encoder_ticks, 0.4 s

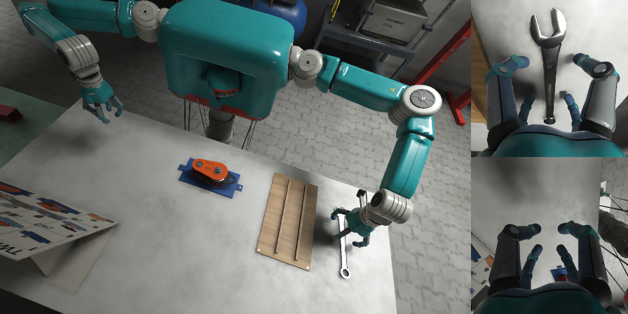R joints 64 82 -51 133 97 -92 -51, 334 -301 135, 1 0 -100, -47 88 0, 39, tips 0 -26 123, 26 0 123, 0 26 123, -26 0 123. L joints 56 93 -74 91 -81 67 149, 404 561 22, 0 0 -100, -75 66 0, 87, tips 0 53 123, 47 0 123, 0 -47 123, -48 0 123. Torso joints 433. Base. Camera 731 187 703, -57 -6 -82, -29 95 13
2771,2976,1465,3566,3152,1006,1466,39,0,-26,123,26,0,123,0,26,123,-26,0,123,2684,3104,1201,3083,1123,2813,3740,87,0,53,123,47,0,123,0,-47,123,-48,0,123,433,0,0,2048

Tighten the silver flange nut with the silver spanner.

2771,2975,1464,3566,3152,1005,1467,40,0,-26,124,27,0,123,0,27,123,-26,0,123,2682,3096,1184,3077,1120,2793,3739,61,0,40,123,35,0,123,0,-35,123,-34,0,123,433,0,0,2048
